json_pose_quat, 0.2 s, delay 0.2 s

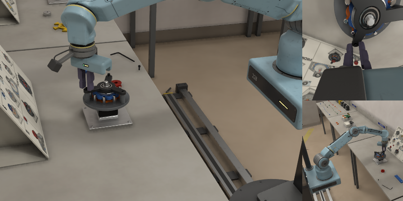R 737 31 116, 0 0 -100, -68 73 0, 14. Base. Camera 921 1213 743, -26 -83 -49, -96 29 2
{"arm": {"position": [0.737, 0.031, 0.116], "rotation": [0.001, 0.368, -0.930, 0.000], "gripper": 0.014}, "base": [0.000, 0.000, 0.000]}

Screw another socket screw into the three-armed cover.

{"arm": {"position": [0.738, 0.035, 0.117], "rotation": [0.000, 0.624, -0.782, 0.000]}}
